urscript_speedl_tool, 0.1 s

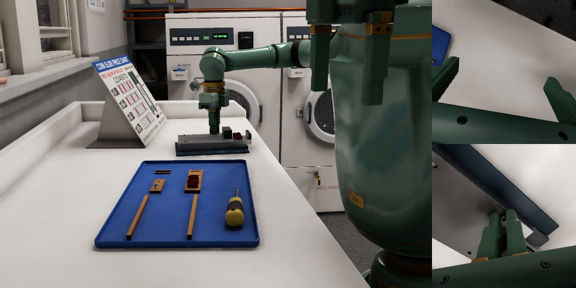R -9 305 1363, 0 100 1, 49 0 87, 8. L 150 69 531, 0 100 0, 25 0 -97, 110. Base. Camera 355, 0 25 97, 100 2 0

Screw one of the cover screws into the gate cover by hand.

speedl(in_tool([0.004, 0.000, 0.003, 0.01, -0.03, 1.89]), a=5) # right
rq_move(237) # right
speedl(in_tool([0.000, 0.000, 0.000, 0.00, 0.00, 0.00]), a=5) # left
rq_move(0) # left
set_base([0.000, 0.000, 0.00])
